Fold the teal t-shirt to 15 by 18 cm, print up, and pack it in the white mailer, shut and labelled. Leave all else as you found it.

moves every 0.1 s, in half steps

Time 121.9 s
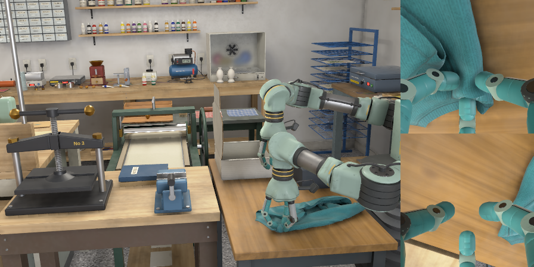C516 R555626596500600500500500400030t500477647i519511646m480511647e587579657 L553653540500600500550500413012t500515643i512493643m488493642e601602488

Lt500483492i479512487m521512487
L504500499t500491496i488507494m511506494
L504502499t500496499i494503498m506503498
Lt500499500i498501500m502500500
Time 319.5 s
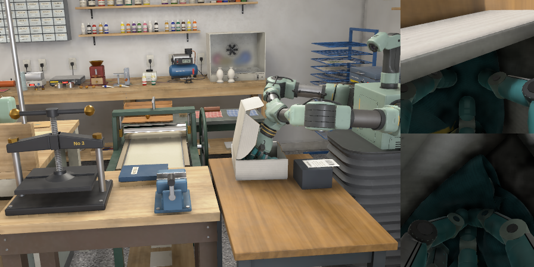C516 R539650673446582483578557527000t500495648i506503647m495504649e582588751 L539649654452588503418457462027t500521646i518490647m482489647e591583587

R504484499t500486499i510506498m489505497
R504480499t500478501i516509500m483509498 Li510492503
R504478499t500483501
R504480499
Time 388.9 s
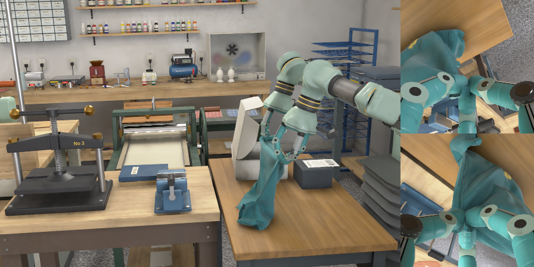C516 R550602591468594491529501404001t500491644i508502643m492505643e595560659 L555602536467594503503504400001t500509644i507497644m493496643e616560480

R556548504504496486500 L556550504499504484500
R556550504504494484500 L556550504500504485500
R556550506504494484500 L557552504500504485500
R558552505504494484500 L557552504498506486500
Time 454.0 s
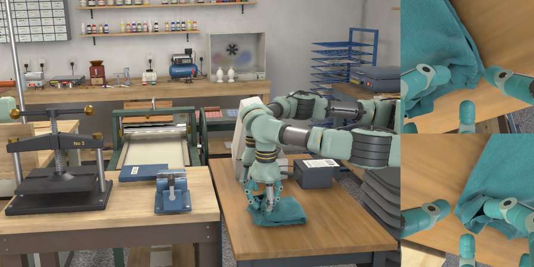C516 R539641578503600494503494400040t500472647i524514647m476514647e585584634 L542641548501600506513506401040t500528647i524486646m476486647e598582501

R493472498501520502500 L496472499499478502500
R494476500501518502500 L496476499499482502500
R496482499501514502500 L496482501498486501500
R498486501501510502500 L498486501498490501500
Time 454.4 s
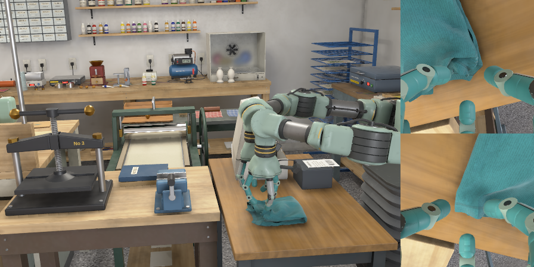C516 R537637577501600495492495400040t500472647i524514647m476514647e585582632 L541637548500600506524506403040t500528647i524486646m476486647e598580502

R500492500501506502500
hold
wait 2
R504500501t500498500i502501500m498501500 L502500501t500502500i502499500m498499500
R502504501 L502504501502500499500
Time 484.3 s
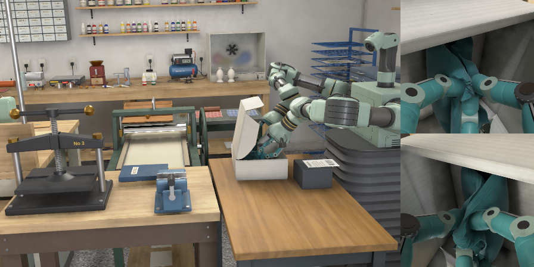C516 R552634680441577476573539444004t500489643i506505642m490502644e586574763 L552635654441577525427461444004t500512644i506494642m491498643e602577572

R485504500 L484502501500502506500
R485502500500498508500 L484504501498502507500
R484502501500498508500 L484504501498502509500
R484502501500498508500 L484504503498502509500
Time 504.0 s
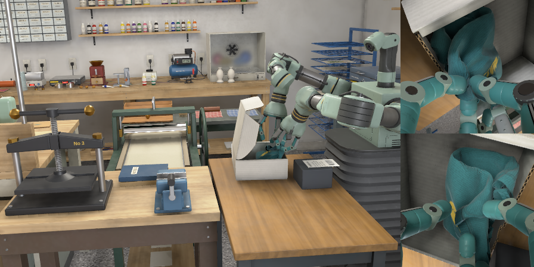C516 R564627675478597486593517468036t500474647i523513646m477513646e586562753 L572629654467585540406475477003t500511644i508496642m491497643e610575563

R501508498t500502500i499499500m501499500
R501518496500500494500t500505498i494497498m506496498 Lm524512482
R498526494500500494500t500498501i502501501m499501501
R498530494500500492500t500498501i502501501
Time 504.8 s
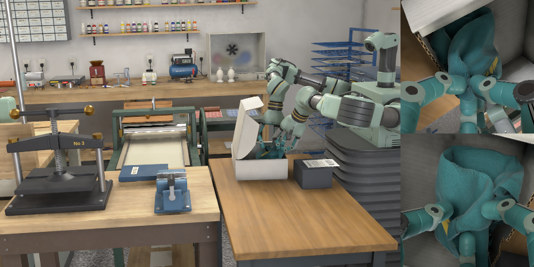C516 R563635674485598486594510468034t500475647i522513646m479512646e584568751 L572629654467585540406475477003t500511644i508496643m491497643e610575563

hold
hold
Rt500503500i497498500m502499500
Rt500506498i493496497m507496497
Rt500502500i498499500m502499500
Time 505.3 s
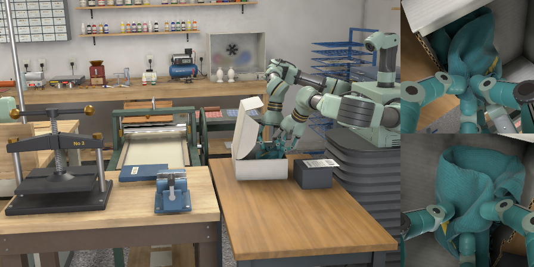C516 R563636673485598486594510469028t500478646i519511646m481511646e583568750 L572629654467585540406475477003t500511644i508496643m491497643e610575563

Rt500507497i492495496m509495496
Rt500501501i500500502m500500502
R504500501t500503499i497498499m503498499
R504502501t500511495i487493493m513492493
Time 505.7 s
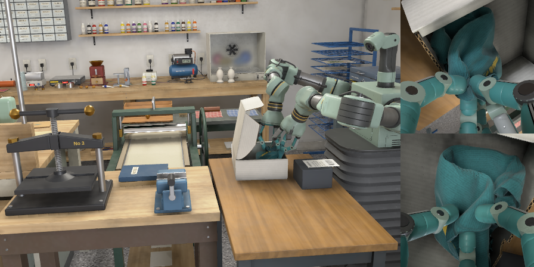C516 R563636673485598486594510469020t500482646i516509645m485509646e583568750 L572629654467585540406475477003t500511644i508496643m491497643e610575563

Rt500521489i475486483m525485483
Rt500520489i476486483m524486483
Ri480489486
R502498501
Rt500516491
hold
R502498501i480489485m520488485
hold
Rt500517490m521488484
Ri479489484
hold
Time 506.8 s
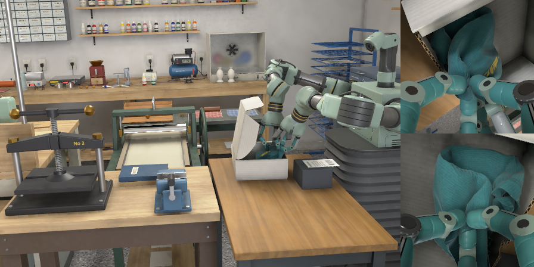C516 R563636673485598486594510469001t500490643i507504642m493505642e583569750 L572629654467585540406475477003t500511644i508496643m491497643e610575563

Rm521487484
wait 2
R505494503498500501500
R507488504497500503500
R511480507493500504500 L505496503500498500500
R514476511492500507500 L505496503499496498500
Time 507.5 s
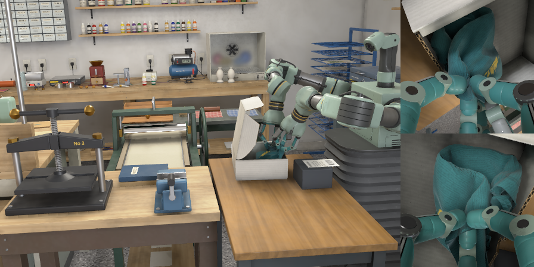C516 R564634674484597484594510468001t500490643i507504642m493504642e584568752 L572629654467585540406475476003t500511644i508496643m491497643e610575563

R518474511490500507500 L507496502499494498500
R518476511488500508500 L505496503499494496500
R522478510486500508500 L505496503499494498500
R524482511486502508500 L504496501499494496500
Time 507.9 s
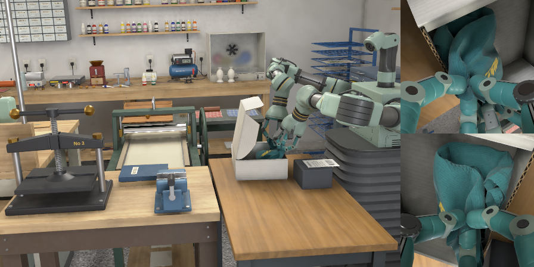C516 R567631676479595477594513467001t500490643i507504642m493504642e586568758 L572629654467586539407476473003t500511644i508496643m491497643e610574564

R531484512486504508500 L504496501501494498500
R533486513485504511500 L506496500501494496500
R535488512485504511500 L506496500499494498500
R533488511486502510500 L504498501499496498500
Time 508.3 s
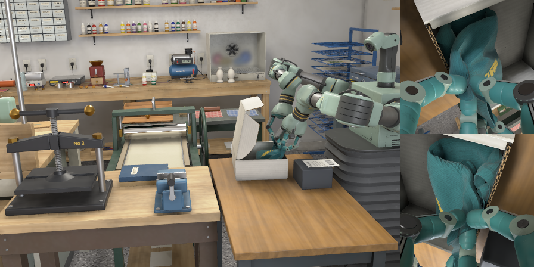C516 R572629678473591469592515464001t500490643i507504642m493504642e588569765 L573629654468587538407478470003t500511644i508496643m491497643e609573564

R528490508490502507500 L502498501499496498500
R521492506493502504500 L502498501
R513496502494500502500
hold
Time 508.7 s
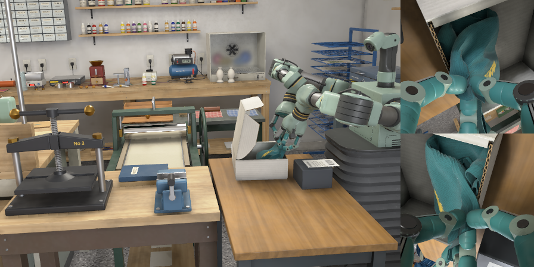C516 R575628678470589465591516463001t500490643i507504642m493505642e590570769 L573629654468587537407479469003t500511644i508496643m491497643e609573564

hold
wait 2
R504496501 L506496500
R507496502501500498500 L508494500499500498500
R513494500 L515492500498498494500
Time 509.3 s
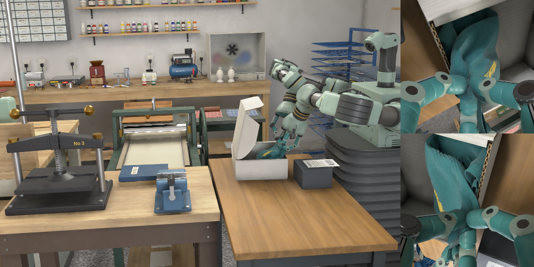C516 R575628678471589465592515463001t500490643i507504642m493505642e590570769 L573629654468587537407479469003t500511644i508496643m491497643e609573564

R517494501503500495500 L517492501498498492500
R523492499504500493500 L521492502497498490500e500484508
R525492501503498491500e502488493 L523492501497498490500e500484506
R525494501503498491500 L525492499497498490500
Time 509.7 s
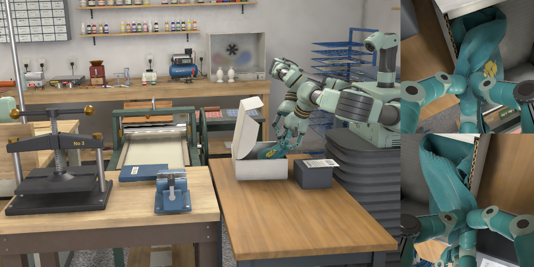C516 R578627679474591466592512463001t500490643i507504642m493504642e590569768 L576628654472589536407484468003t500511644i508496643m491497643e609571565

R523496501502498493500 L525492499497498490500
R523498499502500493500 L523496499497498490500
R523500499502500493500 L523498501497498489500
R523502501502498491500 L523502501497498489500
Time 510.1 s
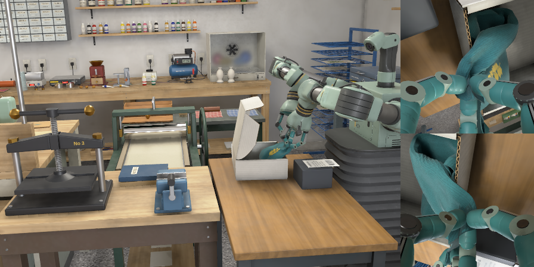C516 R582627679478592467593509464001t500490643i507504642m493504642e590567767 L580627654477591534406489467003t500511644i508496643m492497643e609569566

R523506501502498491500 L523504499498498488500
R523508501 L521506500499498490500
R523508499500500494500 L521506500499498490500
R518506499501500496500 L516504499498498492500
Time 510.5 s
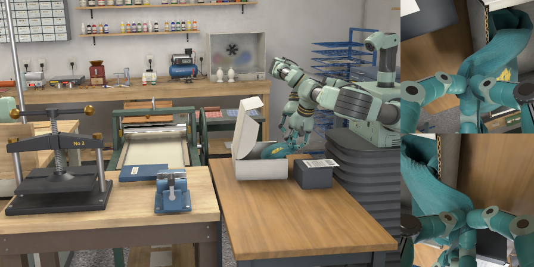C516 R586628679483593468593505465001t500490643i507504642m493504642e589568767 L584628654483593533406495466003t500511644i508496643m492497643e609570566

R513502500501500496500 L513502500
hold
R504498501 L504498501499500498500
hold
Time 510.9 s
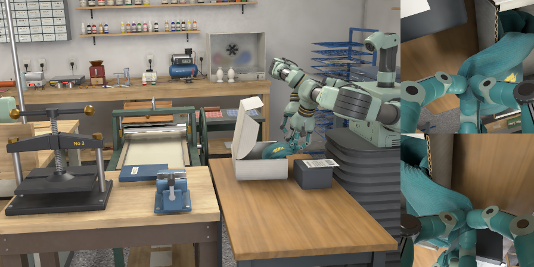C516 R587629679484594468593504465001t500490643i507504642m493504642e589569767 L585629654485594532406496465003t500511644i508496643m492497643e609570567

hold
hold
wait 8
R504500501 L504502501
R506504500 L506504500
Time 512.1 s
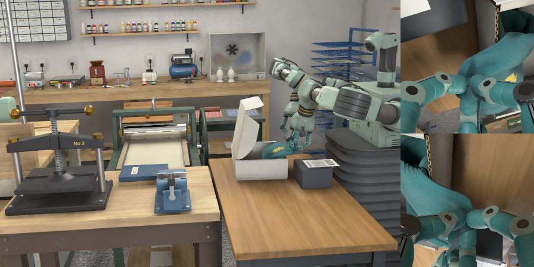C516 R587629679484594468593504465001t500490643i507504642m493504642e589569767 L585629654485594532406497465003t500511644i508496643m492497643e608570567

R511508501500498500500 L511508501
R513510500 L513510500
R513510500 L513510500
R510508499i479489484 L510508499501500502500
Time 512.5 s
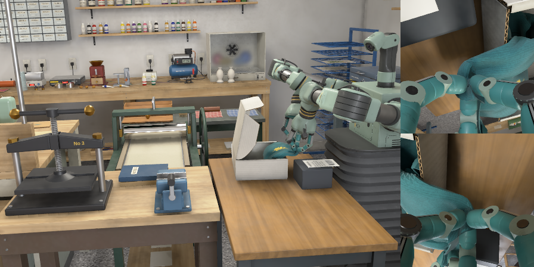C516 R589631679485594468594504465001t500490643i507504642m493504642e589570767 L587631654485594532406497465003t500511644i508496643m492497643e608571567

Rt500511494i485492490m515491490 Lt500488493i484508489m517508489
Rt500499500i499500500m501499500 Lt500500499i497500499m503500499
Rt500491503i509506504m491505504 Lt500508502i508495503m493494503
Rt500490503i510507504m489506504 Lt500509503i510493504m491493504
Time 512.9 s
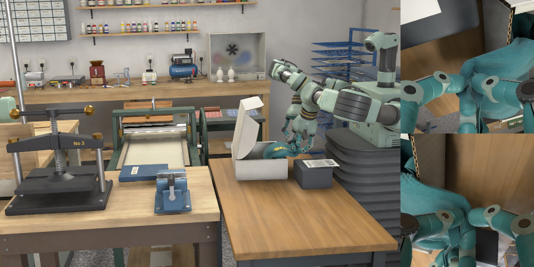C516 R589631679485594468594504465011t500485645i511506644m489506644e588570766 L587632654484593532406496466012t500515645i512494644m489494645e608571566

Rt500491503i510507504m490506504 Lt500508503i510493504m490493504
R502498501t500494501m493504501 Lt500506501i507496501m493496501
Ri504502500 Li503498500
Ri502501500
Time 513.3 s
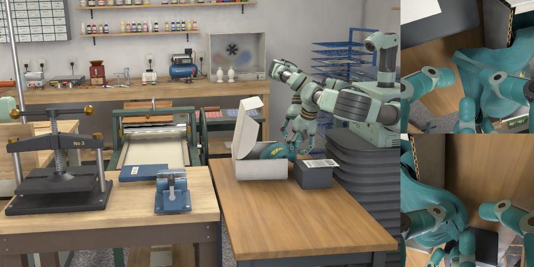C516 R589632679485594468594503465029t500477646i519511647m480511646e588570766 L587632654485593532406496465030t500523647i520489646m480489646e608571566

hold
Rt500498500i502501500m498501500 Lt500502500i502499500m498499500
R502498501
R503496503 L504496499
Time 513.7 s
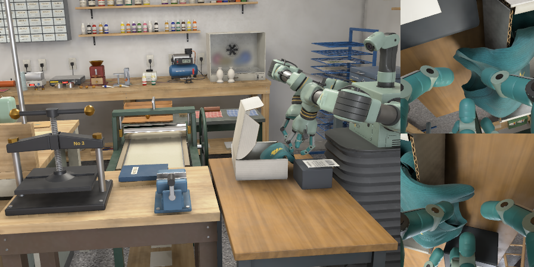C516 R589632679485594468594503465033t500476646i521512647m479512646e588570767 L587632654485593532406496465033t500525646i521488646m479488646e608571566

R504494505 L503494497
R504490507 L504490493
R502482506 L502482491
R500470506501498502500 L501470489500498500500
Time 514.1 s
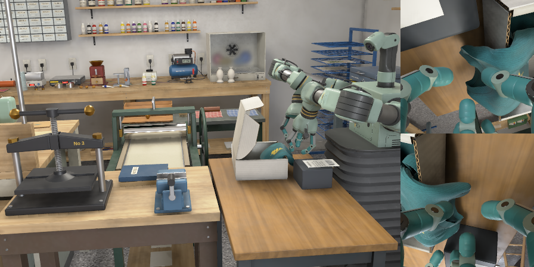C516 R590630680485594468594503465034t500475646i522512647m478513646e589570768 L587630653485593532406496465034t500525647i522487647m478488646e609571565

R497456505501496504500 L500456487499496498500
R497446505503496503500 L500446487501496498500
R497448505503496503500 L501448489501496498500
R497456503503498503500 L500456492
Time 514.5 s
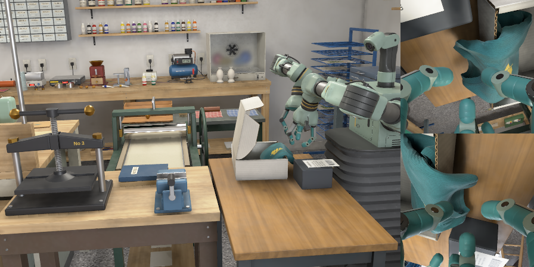C516 R589622681484594469594506468034t500475646i522512647m478513646e591565769 L587622651485593532407498463034t500525647i522487647m478488646e612567564

R499474502 L501474496
hold
hold
hold
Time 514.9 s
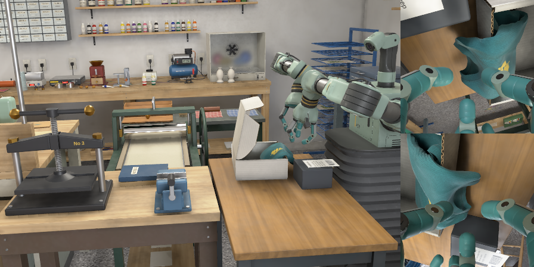C516 R588620681483594470594507468034t500475646i522512647m478513646e592563769 L587620650485593532407498463034t500525647i522487647m478488646e613566563

hold
hold
hold
hold
hold
